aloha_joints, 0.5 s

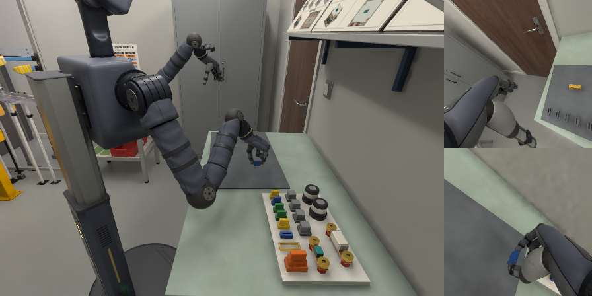R joints 4 30 -1 126 2 -105 53, 444 -366 90, 0 1 -100, 69 -73 0, 14, tips 15 26 124, 15 65 125, 7 45 62, -10 42 56, -22 41 51. L joints 71 10 -38 91 30 -111 41, 615 70 340, 0 0 -100, -100 0 0, 96, tips 15 12 123, 21 -106 124, 4 -106 125, -13 -107 122, -28 -104 102. Torso joints 789. Base. Camera -260 -824 572, 65 61 -45, 69 -73 0
[1.247, 0.179, -0.668, 1.581, 0.523, -1.940, 0.716, 1.00, 0.015, 0.012, 0.123, 0.021, -0.106, 0.124, 0.004, -0.106, 0.125, -0.013, -0.107, 0.122, -0.028, -0.104, 0.102, 0.066, 0.516, -0.015, 2.206, 0.028, -1.833, 0.924, 0.14, 0.015, 0.026, 0.124, 0.015, 0.065, 0.125, 0.007, 0.045, 0.062, -0.010, 0.042, 0.056, -0.022, 0.041, 0.051, 0.789, 0.000, 0.000, 0.000]

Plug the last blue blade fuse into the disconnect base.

[1.247, 0.179, -0.669, 1.581, 0.523, -1.941, 0.716, 1.00, 0.015, 0.012, 0.123, 0.021, -0.106, 0.124, 0.004, -0.106, 0.125, -0.013, -0.107, 0.122, -0.028, -0.104, 0.102, -0.251, 0.609, 0.433, 2.240, 0.282, -1.646, 0.761, 0.00, 0.017, 0.043, 0.120, 0.017, 0.051, 0.120, 0.007, 0.045, 0.062, -0.010, 0.042, 0.057, -0.021, 0.041, 0.052, 0.789, 0.000, 0.000, 0.000]
